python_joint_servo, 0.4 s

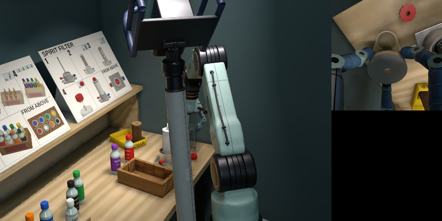R joints 22 26 86 5 59 -95, 487 -202 108, 0 1 -100, 34 94 1, 51, tips 0 -32 146, 29 17 146, -30 17 146. Torso joints 230. Base. Camera -851 728 871, 79 -47 -38, -52 -86 -1
arm.servo_j([0.392, 0.455, 1.508, 0.083, 1.030, -1.655])
arm.gripper.move(0.051)
arm.move_thumb(0.000, -0.032, 0.146)
arm.move_index(0.029, 0.017, 0.146)
arm.move_middle(-0.030, 0.017, 0.146)
torso.move(0.230)
base.move(0.000, 0.000, 0.000)

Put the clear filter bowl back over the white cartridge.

arm.servo_j([0.396, 0.395, 1.435, 0.078, 1.163, -1.647])
arm.gripper.move(0.036)
arm.move_thumb(0.000, -0.016, 0.141)
arm.move_index(0.009, 0.005, 0.138)
arm.move_middle(-0.009, 0.005, 0.138)
